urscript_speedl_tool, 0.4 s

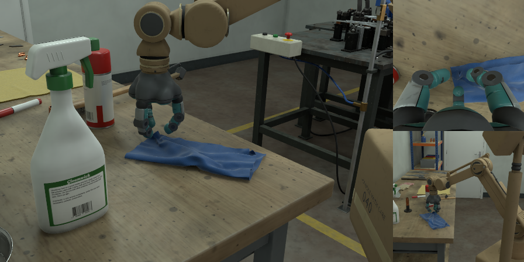R -81 338 826, 0 100 0, 50 0 -86, 35, tips 0 -28 119, 24 14 119, -24 14 120. Camera 1273, 1 39 92, 100 -2 0

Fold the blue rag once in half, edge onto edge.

speedl(in_tool([0.000, 0.001, -0.066, 0.00, 0.00, 0.00]), a=5)
rq_move(175)
set_thumb([0.000, 0.000, 0.002])
set_index([0.000, 0.000, 0.000])
set_middle([0.000, 0.000, 0.000])
